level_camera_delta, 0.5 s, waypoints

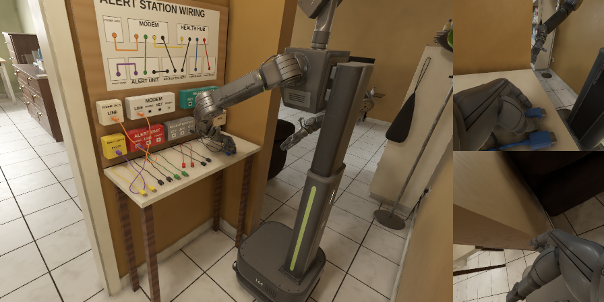R 407 568 1303, -61 33 -72, -38 68 63, 81, tips 13 -10 103, 18 89 104, 3 89 105, -11 90 102, -24 88 86. L 73 553 1139, 53 75 -39, -60 0 -80, 11, tips 12 -23 105, 13 -57 105, 5 -36 62, -9 -33 55, -18 -33 50. Base. Camera 1386, 3 44 90, 100 -7 0

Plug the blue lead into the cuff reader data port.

R500500500 L502500498500500500492t500496500i500506500m500500500r500499500l500500500 B500500500
